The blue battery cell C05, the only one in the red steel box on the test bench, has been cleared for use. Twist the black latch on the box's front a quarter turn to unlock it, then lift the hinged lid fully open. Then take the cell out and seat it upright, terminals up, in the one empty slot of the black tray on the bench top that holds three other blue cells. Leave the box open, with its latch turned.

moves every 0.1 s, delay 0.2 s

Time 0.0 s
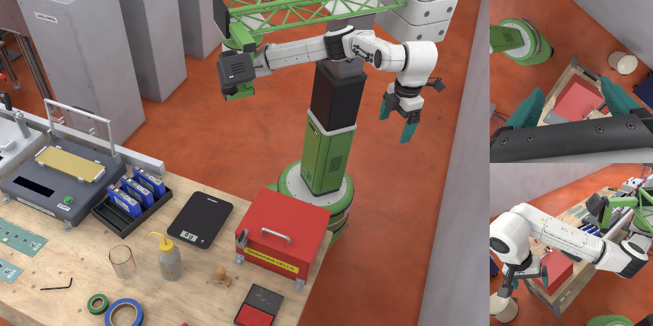C546 R606701471500600500534500406094e577676545

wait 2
R499499499499500501500
R496499497499501502500
R494499496498502504500
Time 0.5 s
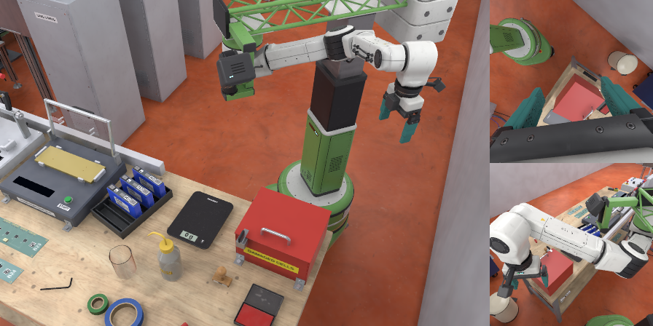C546 R606701471500600500534500406094e577676545

R492498494496503505500
R490497493495504507500
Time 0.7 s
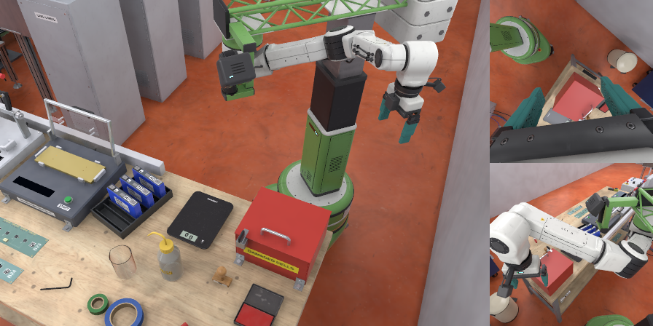C546 R605701470497600498532500405094e577676544

R487497491495504509500
R485496489494505510500
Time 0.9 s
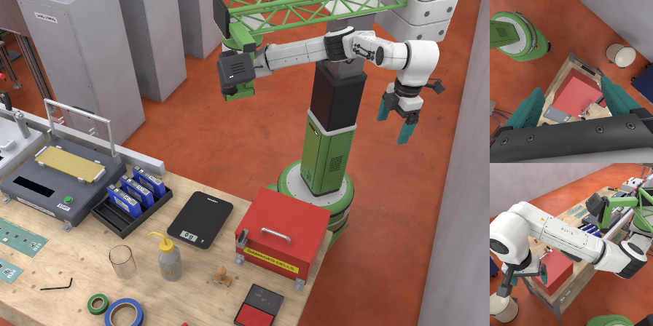C546 R603700469492600495530497405094e577676544

R483494488492506512500
R480492487491507513500
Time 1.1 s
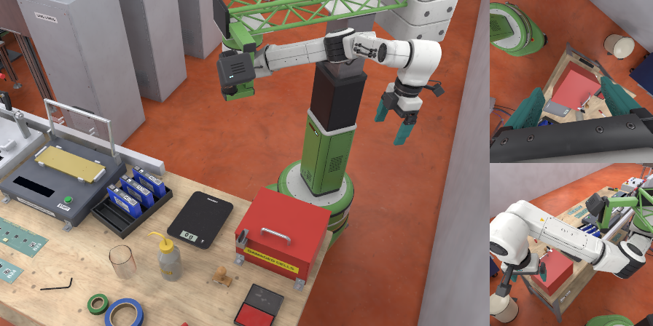C546 R600699466485598491527496404094e577677543

R479490487491508515500
R478488487489509516500e501511491
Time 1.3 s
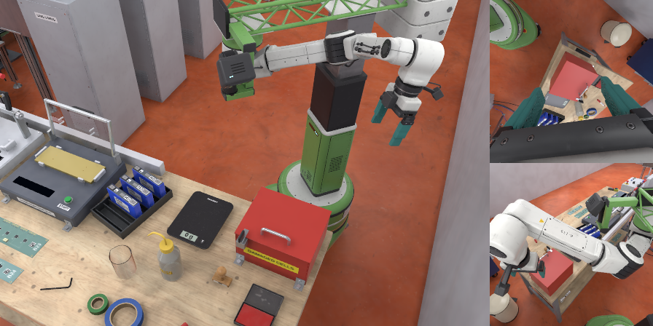C546 R595698463475596486522491403094e577678542

R477486487488509518500
R475484488487510519500
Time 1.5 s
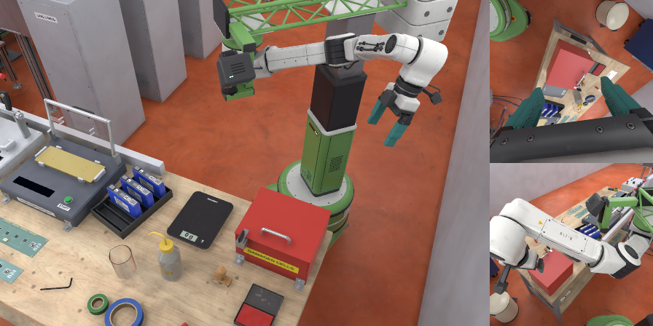C546 R591695460463591481517486402094e577680540

R475480489486510521500
R476477490484511522500
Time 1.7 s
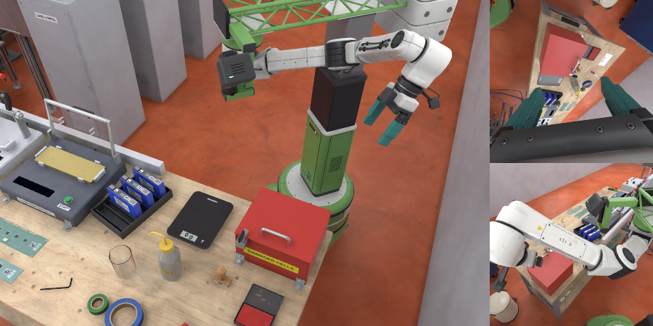C546 R585692458449583476512479403094e577682538

R478475492483512523500
R480472494482512525500
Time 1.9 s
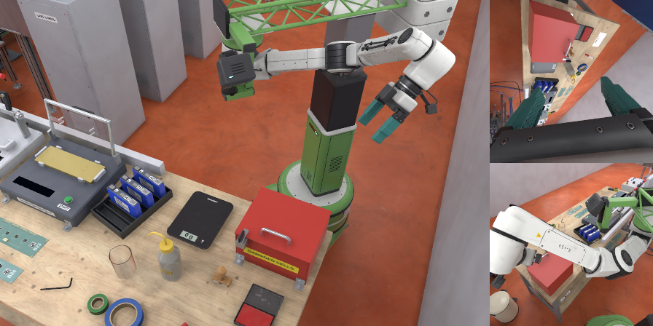C546 R580687456435570472509470405094e577685536

R483469497481512527500
R488467501479512528500
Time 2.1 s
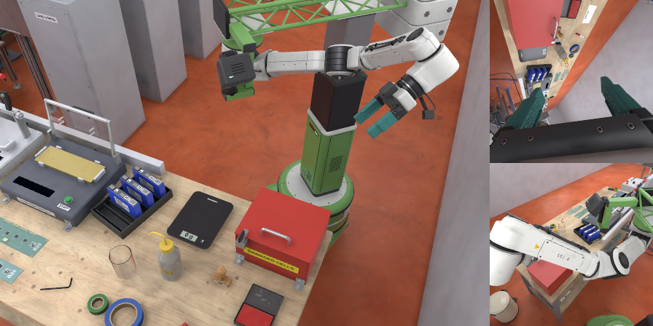C546 R576681454421553470507459409094e577687534

R493467504478511529500
R500467508477511531500
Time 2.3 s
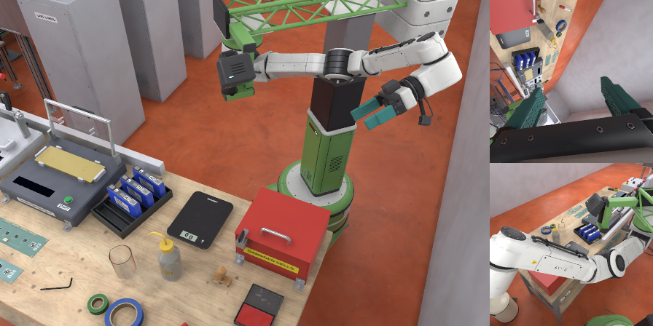C546 R573674454410531471508447416094e577690532

R507468511476510533500
R513470513474509533500
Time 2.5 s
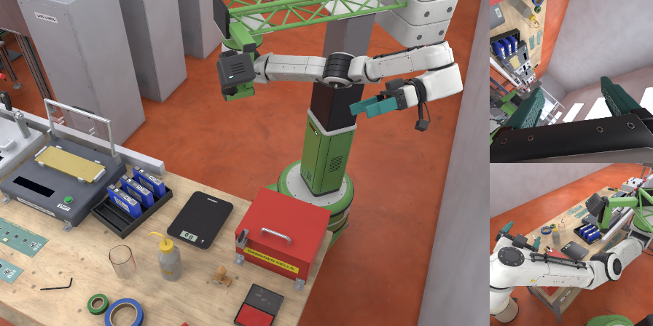C546 R573667456403506476515436425094e577693530

R514474513469508530500
R506477509464504523500e490514483
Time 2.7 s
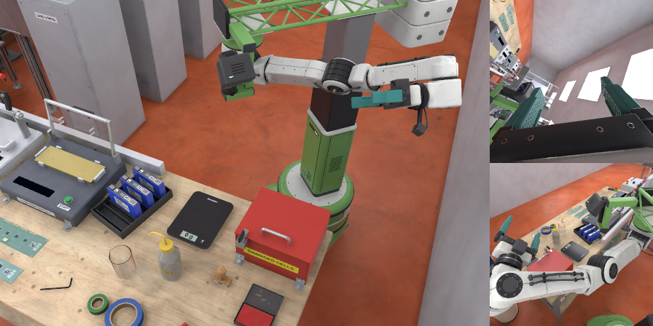C546 R575661458404479484527428436094e577698528

R497481504462499518500
R494483502462495516500
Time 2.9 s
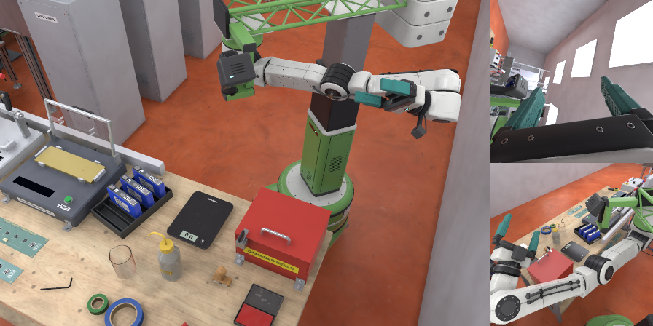C546 R577656460409459495539419456094e575701524

R495485501463493517500
R496487502464492519500
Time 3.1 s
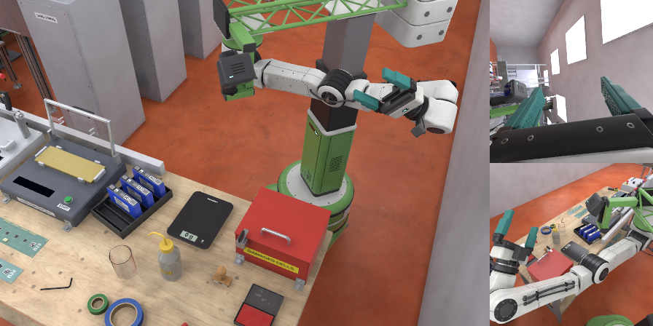C546 R576652461414449505550415481094e572703520

R498490502465491521500
R499493501466489523500e485508481
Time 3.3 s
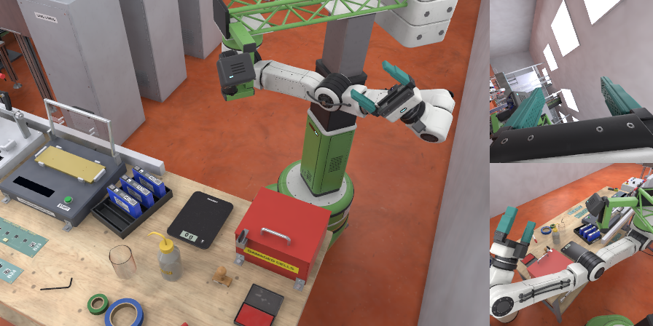C546 R575649461421440516561421506094e570704517

R495497498467489525500e480513478
R486506491469491529500
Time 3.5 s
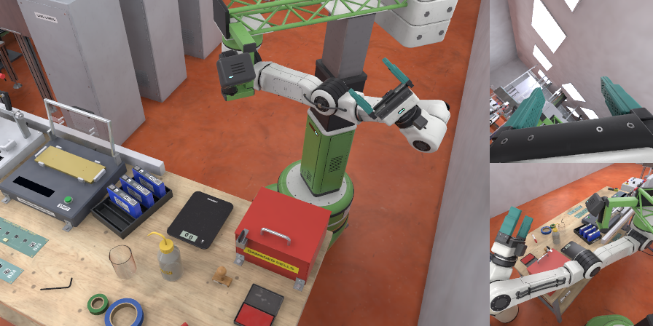C546 R575648462430433526572437530094e566706513

R477515485471493532500
R473521482473493535500e457523465
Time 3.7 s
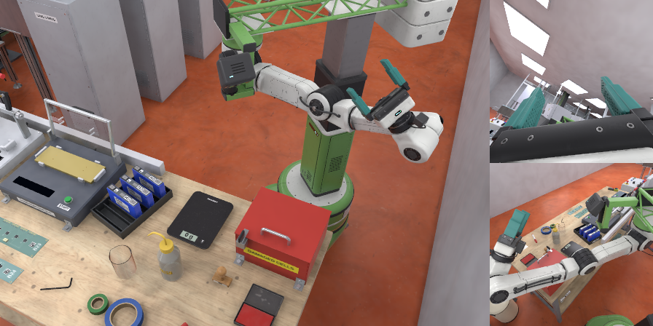C546 R572649460442428538579462548094e561710507

R476522484476492539500
R488511493480495544500
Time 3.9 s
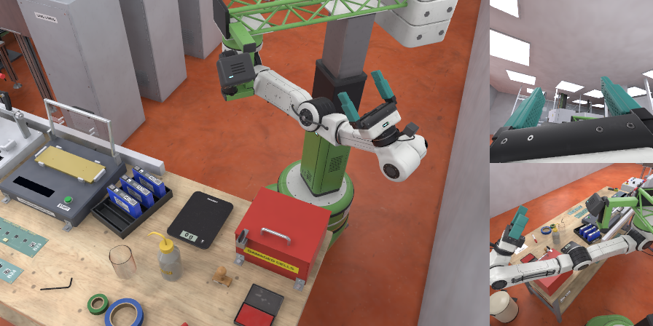C546 R567653456459424551582493556094e552715500

R510493509483502546500
R528485520485508545500
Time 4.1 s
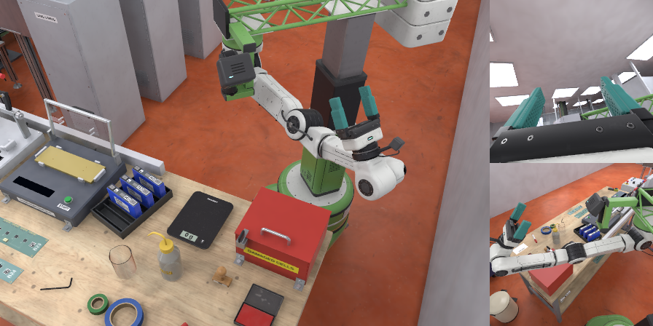C546 R563656454481423561576528558094e542721494

R537491521487513542500e460506485
R539503516489517540500e463506489
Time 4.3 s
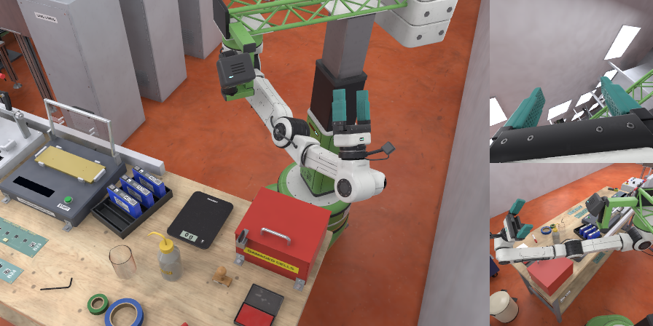C546 R569653458509429570564558550094e532723490

R539514511490521537500e461507490
R536524504491524535500e458507491
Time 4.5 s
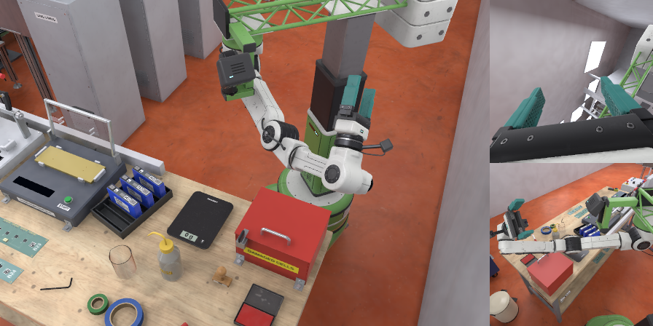C546 R577653462537442573549579538094e524725487

R532532496491526532500e460507494
R526537488492528528500e460508496
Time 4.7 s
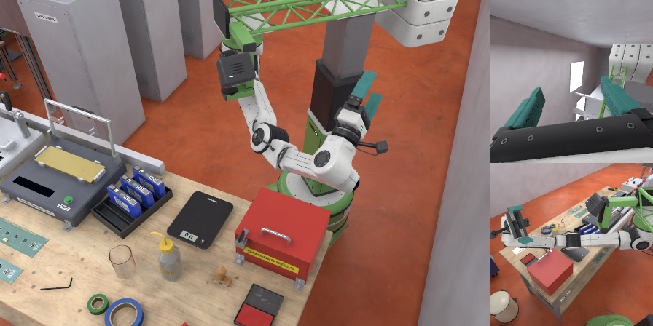C546 R585658463561460568532591525094e516726486

R520540482492529525500e461508498
R512540477491529522500e461504499
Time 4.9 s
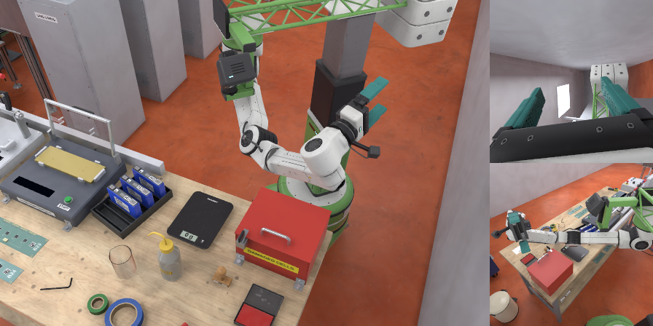C546 R591666460580479556515598515094e507728485

R506539473490529518500e461504501
R498537469489530515500e461506503
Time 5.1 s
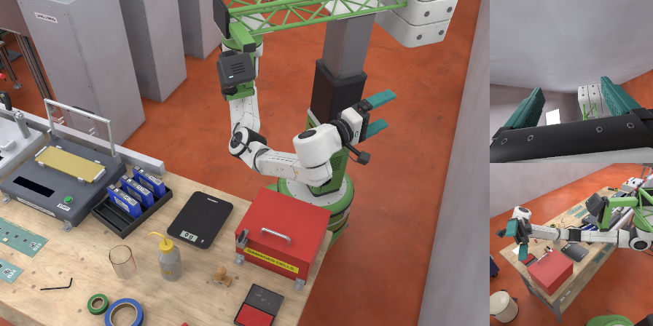C546 R593675456592496538501600508094e499729485

R484533466490528512500e456505506
R463523468494521508500e451500508
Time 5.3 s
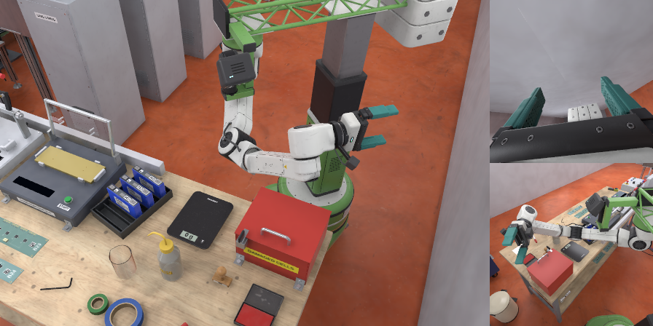C546 R593684449598509517491600501094e491731485

R444512475500512505500e450496510
R437511480504507507500e451489512
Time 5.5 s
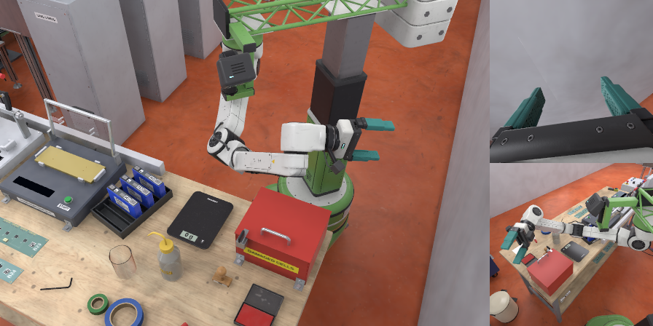C546 R586690442599516500484599499094e481731487

R437522480503506513500e455484513
R437539477500508521500e458480514
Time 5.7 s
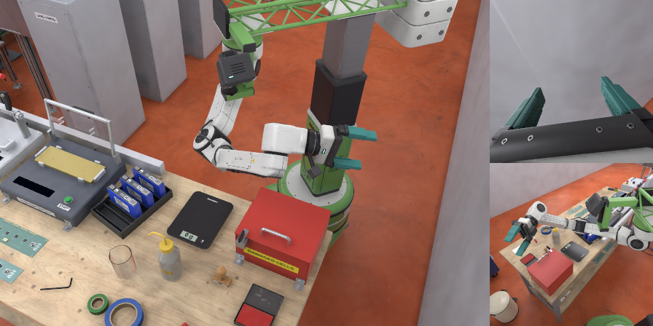C546 R573692437598520495480598503094e470729489

R433551475499509527500e459476517
R427553477499510529500
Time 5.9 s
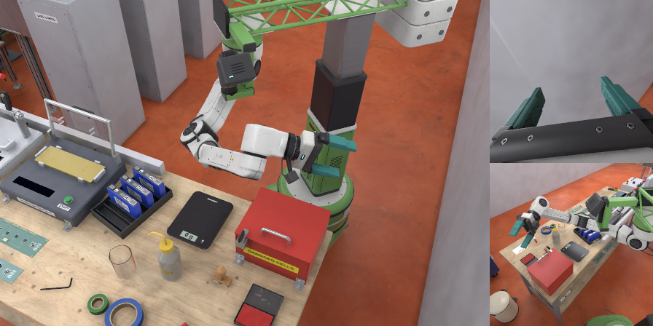C546 R559700432594534490466594504094e461726492

R421550481501510528500
R417548486503510527500
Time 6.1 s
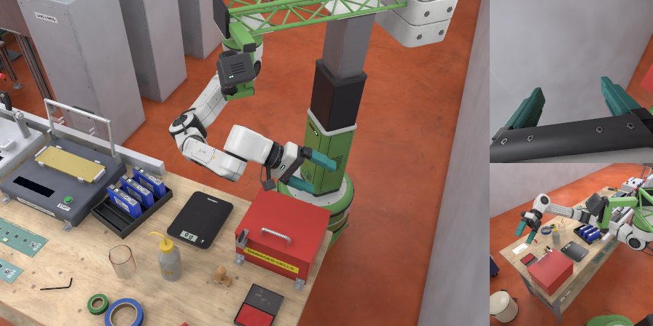C546 R544711427583552483448585507094e453720496

R414543491505511526500
R413538497506511525500
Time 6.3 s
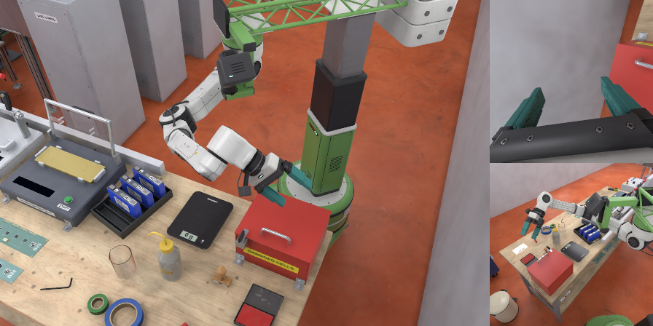C546 R526722424570568478433573513094e445716501

R417535504507510524500
R436533509510508523500
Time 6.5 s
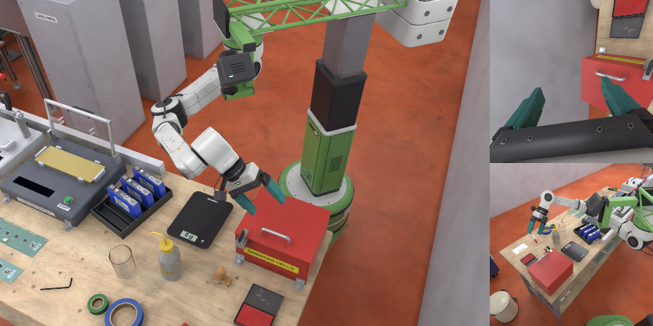C546 R508730423555580476423559522094e439712506

R467530511511506520500
R497526510511504516500e512482492
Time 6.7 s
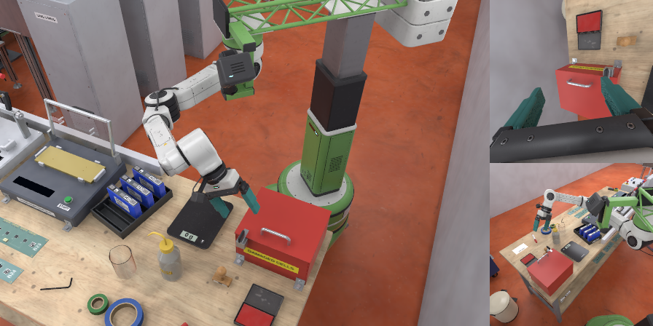C546 R492738425539589479416544530094e436708509

R513522509510502513500
R515518508508501512500
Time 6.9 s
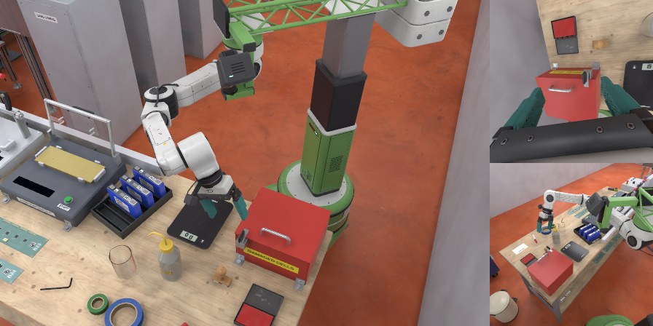C546 R491744427528595485412531536094e438705508

R513515508507501511500
R511512507506501510500
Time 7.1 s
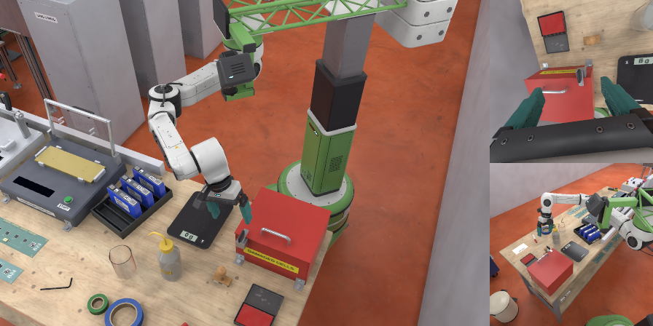C546 R494748429519598491410521539094e442703505

R509510506505501509500e515490491
R507508505503502507500
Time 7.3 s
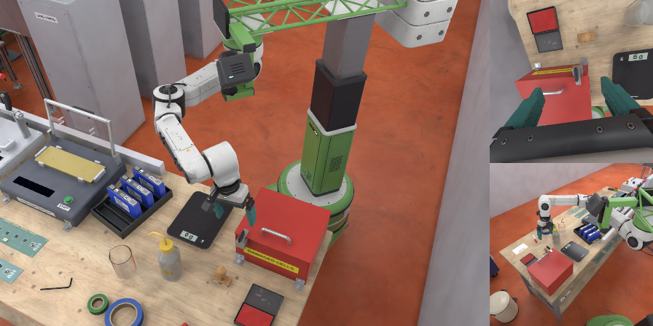C546 R496751430511599495409512540094e445701502

R505506504502501506500
R503504503502501505500
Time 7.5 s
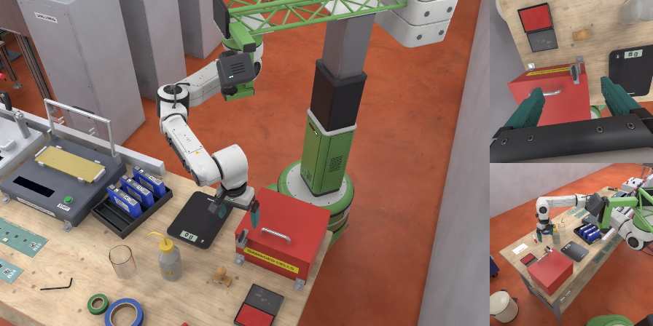C546 R497753431506600498409506542094e448699501

R502503503502501504500
hold
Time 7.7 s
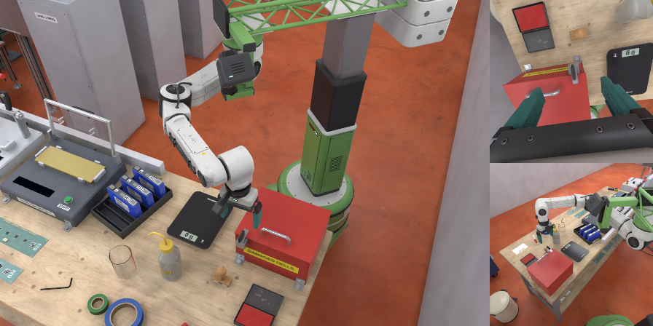C546 R498754432502600499409502542094e449699500

hold
R501500500
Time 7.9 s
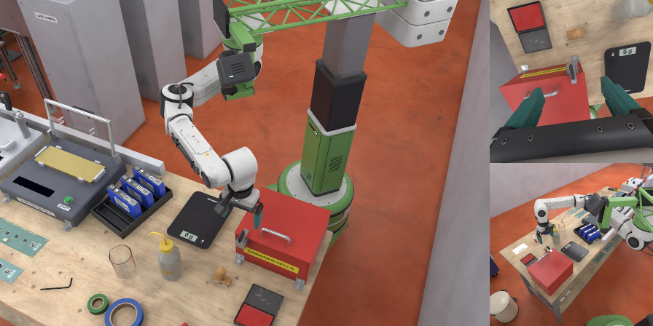C546 R498754432500600500410500543094e450698499

hold
hold
R500511501500500500476
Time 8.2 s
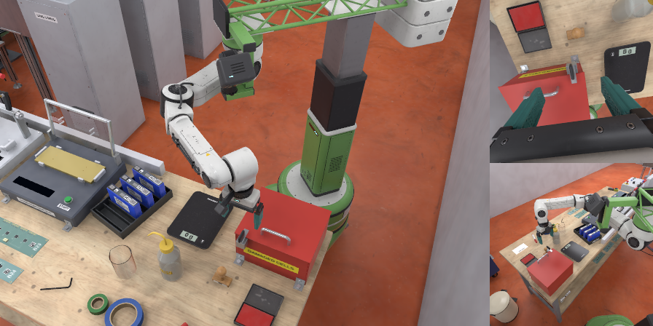C546 R499754432500600500410500543094e450699499

R500523501500500500460
R499531502500500500460
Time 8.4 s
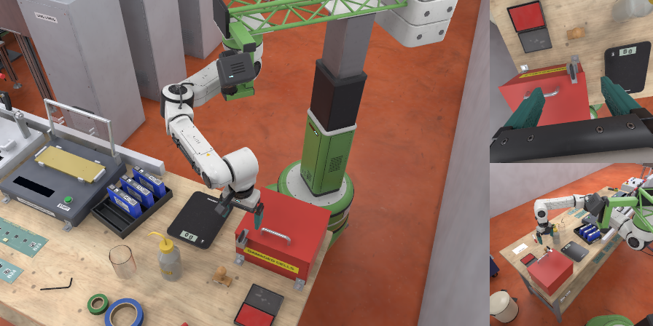C546 R499755432500600500410500543094e450699499

R499533502500500500460
R499532501
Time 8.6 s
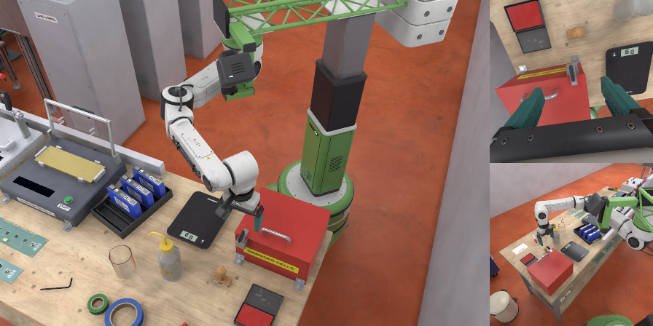C546 R499761432500600500410500543094e449703499

R500529501500500500460
R500524501500500501460
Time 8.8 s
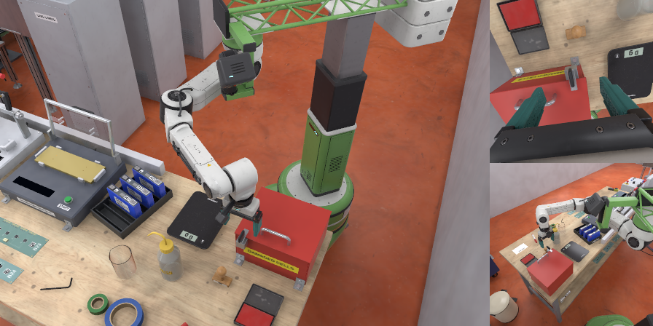C546 R498768433500600500410500543081e449706499

R500519500500500500460
R500511500499500500463
